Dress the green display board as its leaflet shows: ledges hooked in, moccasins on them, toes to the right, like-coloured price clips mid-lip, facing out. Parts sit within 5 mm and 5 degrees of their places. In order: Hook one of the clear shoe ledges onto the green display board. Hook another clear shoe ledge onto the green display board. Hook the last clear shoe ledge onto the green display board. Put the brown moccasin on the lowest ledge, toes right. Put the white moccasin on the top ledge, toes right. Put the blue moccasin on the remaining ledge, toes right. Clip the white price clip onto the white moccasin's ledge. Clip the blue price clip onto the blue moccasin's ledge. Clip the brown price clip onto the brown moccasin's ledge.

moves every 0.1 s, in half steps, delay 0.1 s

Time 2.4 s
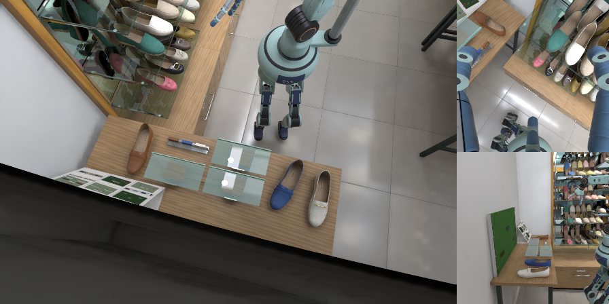C570 R486686451431573496506511599142t500418647i571541647m429541647e605657492

hold
B504501497
B513505490
B526509480
B539513471
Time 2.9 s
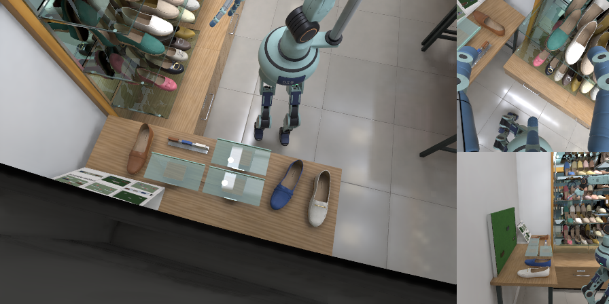C570 R486686450431573497507511599142t500418647i571541647m429541647e606657489

B549515464
B556517459
B559518455
B558518456
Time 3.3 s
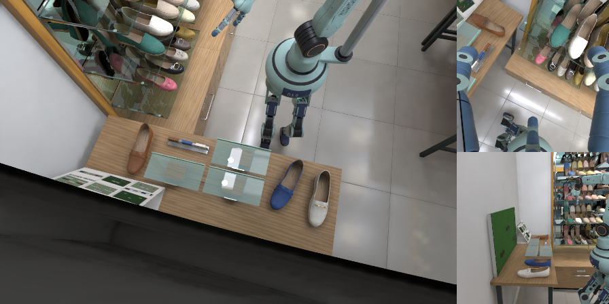C570 R490686438431573505518511598142t500418647i571541647m429541647e613657467

B555517458
B549515463
B540513470
B528509479
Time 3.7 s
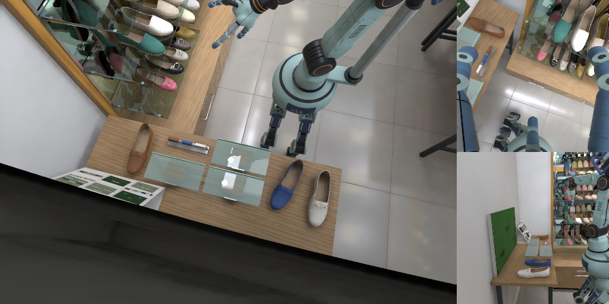C570 R493686426432573513530511595142t500418647i571541647m429541647e618657439

B514505488
hold
hold
hold
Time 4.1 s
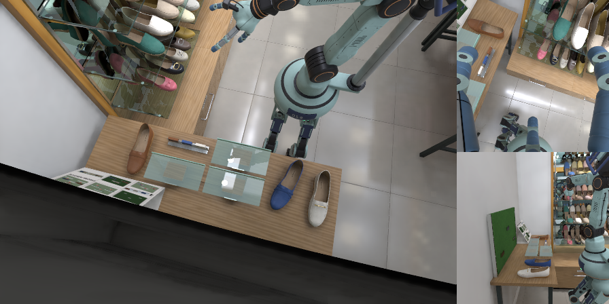C570 R493686424433572515533511594142t500418647i571541647m429541647e619657430

hold
hold
hold
hold
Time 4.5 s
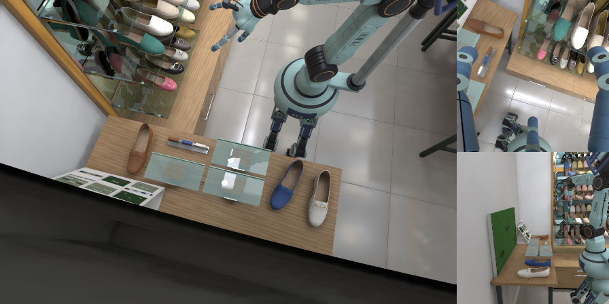C570 R493686424433572515533511594142t500418647i571541647m429541647e619657430

hold
hold
R497524497507488494500t500512500i490494500m510494500
R495548495516472488500
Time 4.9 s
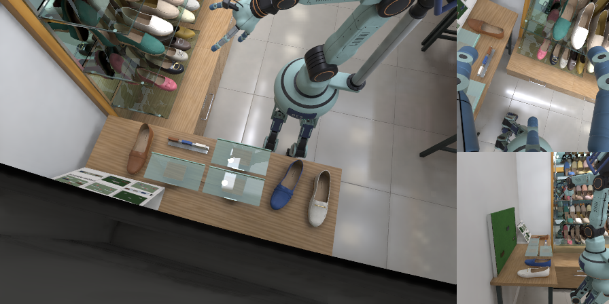C570 R493687424433573515532510594142t500418647i571541647m429541647e619657430

R492568492522458480500t500511500i491495500m509495500
R489580490525446474500t500507499i491495499m509495499
R488584491524440472500t500506500i491495500m509495500
R486582493523438474500t500505500i491495500m509495500
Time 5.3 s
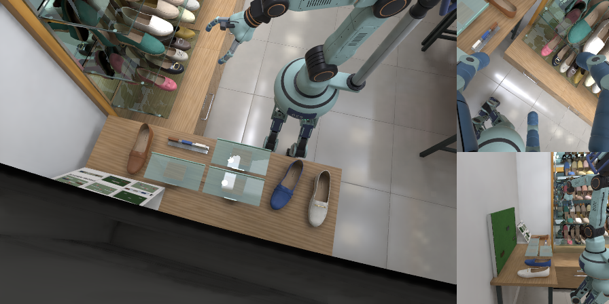C570 R492702422442581506499491600116t500433647i557533647m443533647e616656428

R488578493521438476500t500506500i490494500m510494500
R490576492522436480500t500507500i490494500m510494500
R492574492523434484500t500508500i490494500m510494500
R492574492524434490500t500508500i490494500m510494500
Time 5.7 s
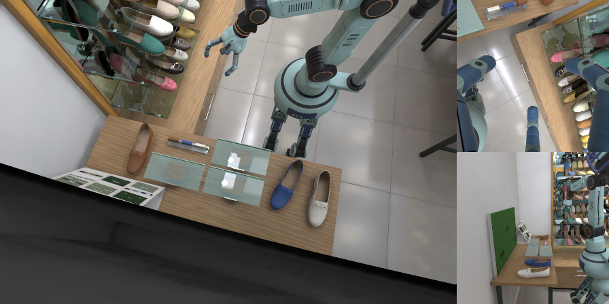C570 R490719420455589496452479585093t500441647i546526647m454526647e606655426

R492574492526432496500t500508500i490494500m510494500
R491574490525434500500t500508500i489494500m511494500
R493574489525434502500t500508500i489494500m511494500
R497574486526434504500t500511500i489494500m511494500
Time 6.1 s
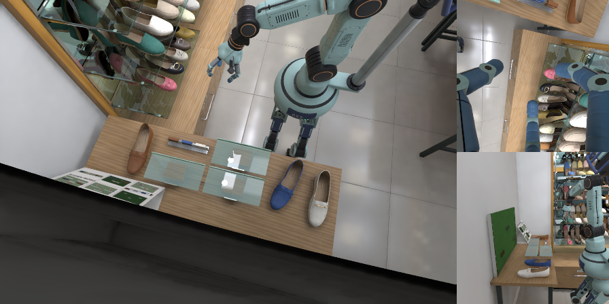C570 R488735417461592493418468547069t500451647i534519647m466519647e597654425

R502576483526434506500t500512500i495497500m505497500
R505576478524434505500t500512500i495497500m505497500
R510578473519432504500t500512500
R515576468515432503500t500504499i493496498m507496498
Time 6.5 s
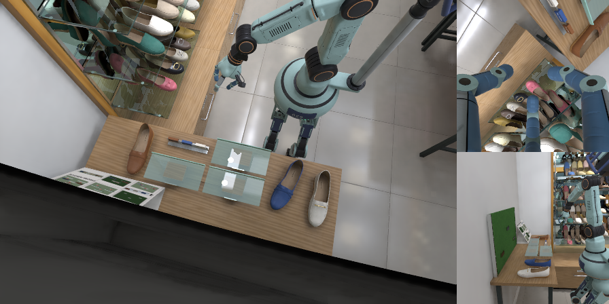C570 R489751413462592490408462496047t500465647i526515647m474515647e590654425

R522572464510434500500t500513496i481489492m519489492
R528566461506438499500t500504499i495497498m505497498
R534566453502438500500t500512496i490494495m510494495
R539564448500438498500t500497502i511506504m489506504
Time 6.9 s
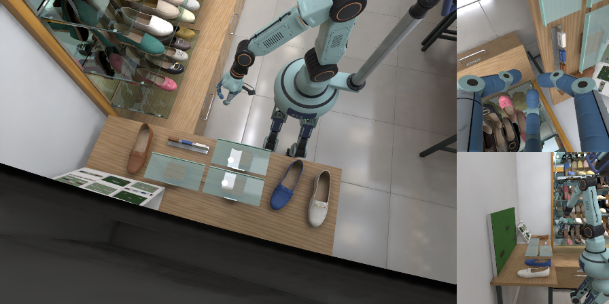C570 R494767405469593480421463451023t500475645i514508643m486508643e582655423

R547564439498440499500
R554566434496440501500
R559570428494444501500
R557574427495450503500
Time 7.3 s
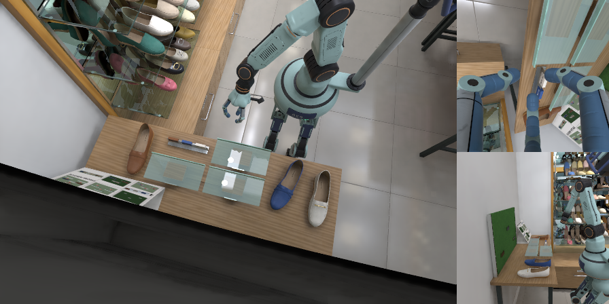C570 R505781391481593468450463422038t500472646i523513646m477513646e574657420

R550578433495460503500
R538578444495468505500
R525574459497478503500
R510562475499486502500
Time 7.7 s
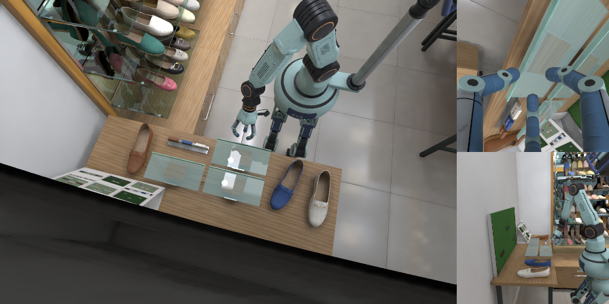C570 R515798377489591461474459412039t500472646i524514646m476514646e562663412

R503536487
hold
hold
hold
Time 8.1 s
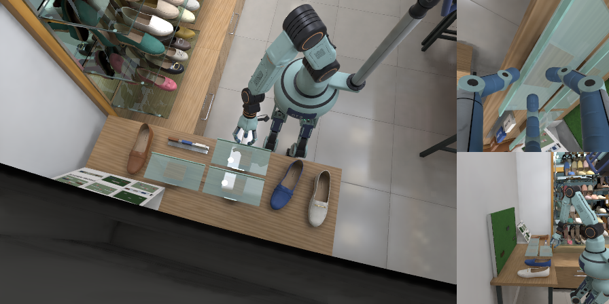C570 R516805375490591460478459412040t500472646i524514646m476514646e555668407

R502524500
R501548498
R501548496498500500500
R499536494
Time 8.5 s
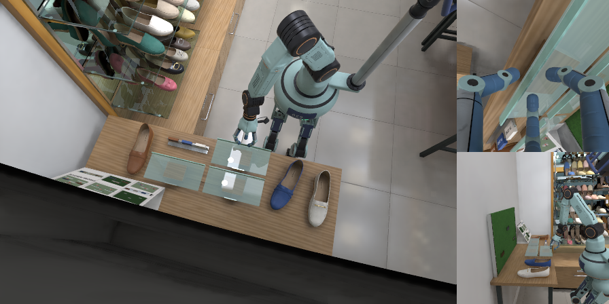C570 R516811374490591460478459412040t500472646i524514646m476514646e551671405

R500518498
hold
hold
R500500500
hold
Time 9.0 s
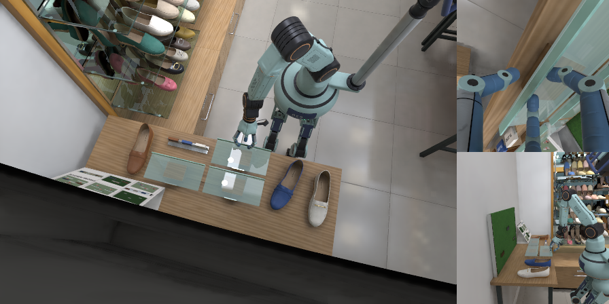C570 R516815374490591459478458412040t500472646i524514647m476514647e547674403

Rt500510500i491495500m503498500
Rt500518498i486492497m510494501
Rt500521495i483490492m518490492
Rt500522492i483489491m518490492
Rt500521490i484490489m517490490
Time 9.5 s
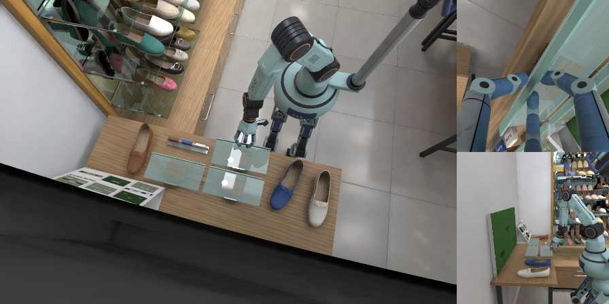C570 R516815374490591459478458412015t500488645i513508644m484510646e547674403

Rt500521490i485489489m515489489
Rt500521489m513487489
Rt500522487i487487489
Rt500521487m511486490
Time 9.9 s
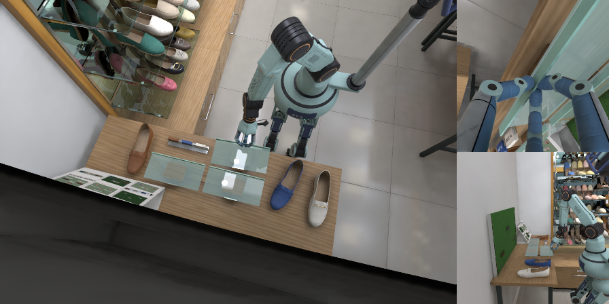C570 R516815374490591459478458412006t500494644i509509643m491510643e547674402

Ri488486489
hold
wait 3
R500496500
hold
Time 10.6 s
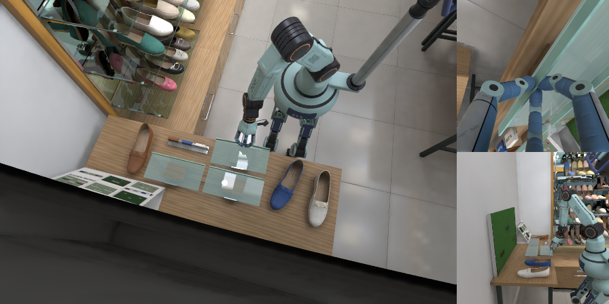C570 R516815374490591460478458412006t500495644i509510643m491510643e547674402

hold
hold
R500480500
R500460500
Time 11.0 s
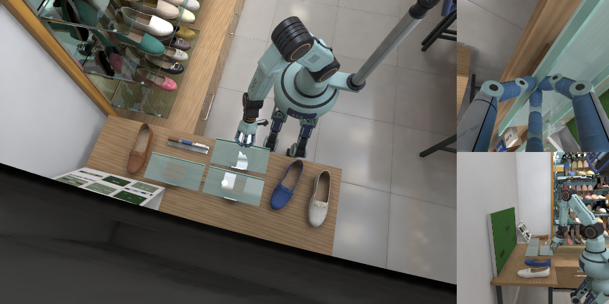C570 R516814374490591460478458412006t500495644i509510643m491510643e547674403

R503438495
R507424486
R511416469500500500500
R517418451
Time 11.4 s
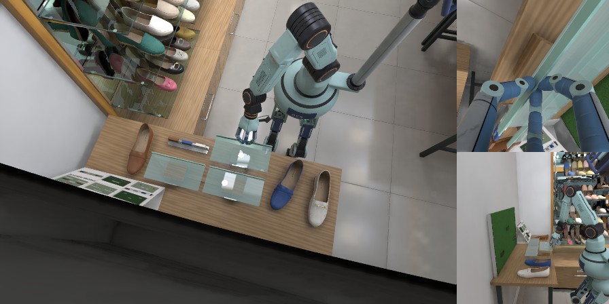C570 R517800372490591460478458412006t500495644i509510642m491510643e557666407

R523428433
R529440421500500500500
R533454412500500502500
R535464405
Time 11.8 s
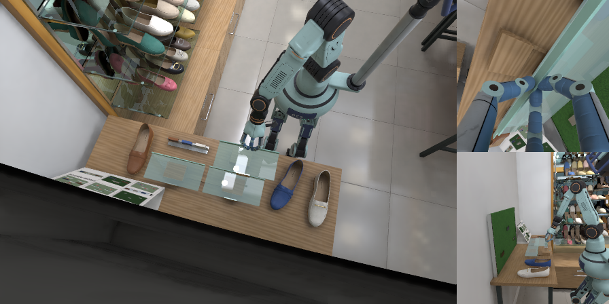C570 R522786357489591461478459411005t500495644i509510642m491510643e572660410

R539472402
R541476404500502500500
R545480405500502502500
R549480404
